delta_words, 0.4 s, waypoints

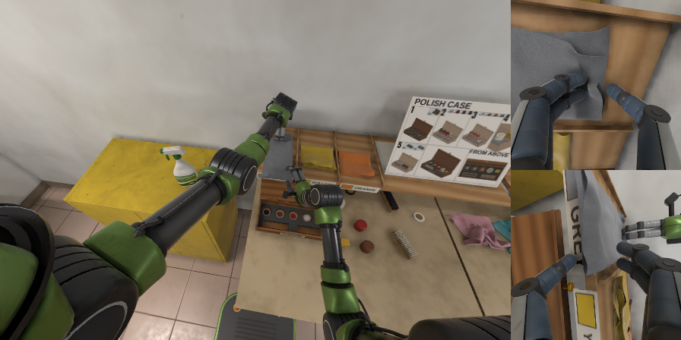R 138 680 469, -31 34 89, 5 -92 38, 52, tips 0 -34 145, 12 34 147, -12 34 147. L 114 663 698, 1 100 7, 15 -7 99, 26, tips 0 22 145, 12 -21 146, -12 -21 146. Base. Camera 1811, 0 80 59, 100 0 0

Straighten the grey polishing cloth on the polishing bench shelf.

R right 7 up 7 near 1 tipaway 0 close 2t500502499i500500500m500500500 L down 2t500501500i500500500m500500500 B500500500
